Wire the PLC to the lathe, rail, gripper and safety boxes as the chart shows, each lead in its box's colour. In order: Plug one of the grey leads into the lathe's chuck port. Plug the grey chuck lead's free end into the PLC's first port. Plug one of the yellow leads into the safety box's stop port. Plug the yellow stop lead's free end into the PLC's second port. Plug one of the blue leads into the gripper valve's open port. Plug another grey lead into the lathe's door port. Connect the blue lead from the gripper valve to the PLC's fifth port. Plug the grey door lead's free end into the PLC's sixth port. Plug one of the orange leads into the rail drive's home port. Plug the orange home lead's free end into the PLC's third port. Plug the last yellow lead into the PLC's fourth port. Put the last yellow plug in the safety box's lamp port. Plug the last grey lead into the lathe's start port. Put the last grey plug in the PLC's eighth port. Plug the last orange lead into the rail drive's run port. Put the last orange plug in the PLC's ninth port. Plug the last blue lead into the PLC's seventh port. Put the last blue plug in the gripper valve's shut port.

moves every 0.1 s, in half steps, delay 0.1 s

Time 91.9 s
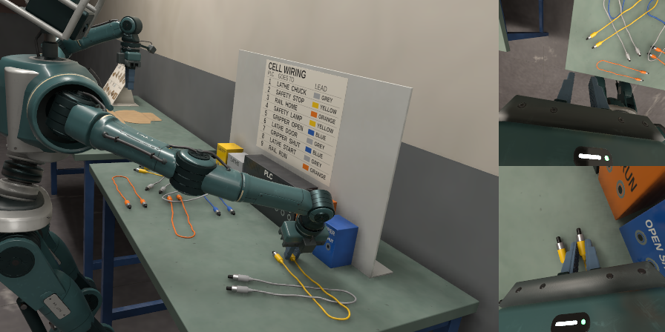C517 R541641522486587548596500528013e477576483 L398565670501600500547500412028e329539680

R501446502500506500500e495468471
R492424511500516500500
R485414527500526500500
R472428552500528500500
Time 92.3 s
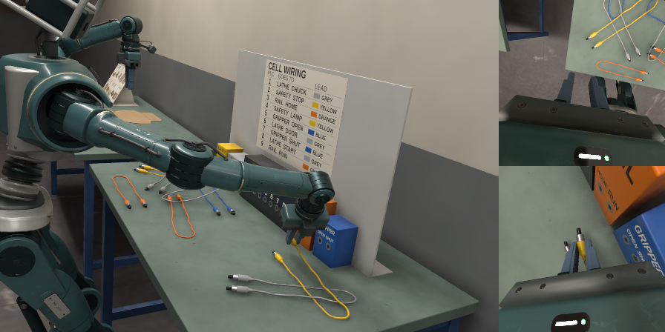C517 R541628524491587549598500519013e475570476 L398565670501600500547500412028e329539680

R459448574501530502500
R450470587501530502500
R448484591500530500500
R446492592500530500500
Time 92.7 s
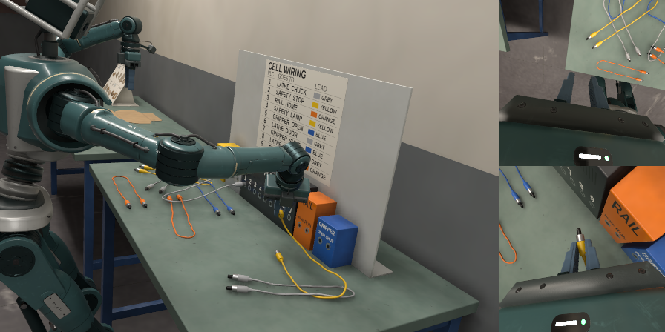C517 R531618540502587549600500496013e471565467 L398565670501600500547500412028e329539680

R448496591501530502500
R448496591501530502500
R449496593500530500500
R448496591500530500500e523492545
